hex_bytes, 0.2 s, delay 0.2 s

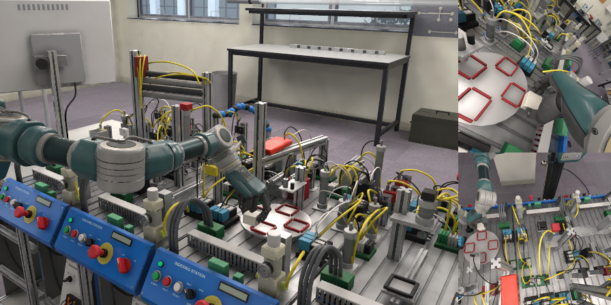R 70 550 1049, 3 100 6, 84 1 -55, 32, tips 15 22 124, 23 69 125, 6 70 125, -10 41 57, -22 42 51. Camera 1469, 0 34 94, 100 -1 0

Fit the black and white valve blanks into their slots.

8D882B8697FF7F794BD09800800800800800800800800800800800800800800800
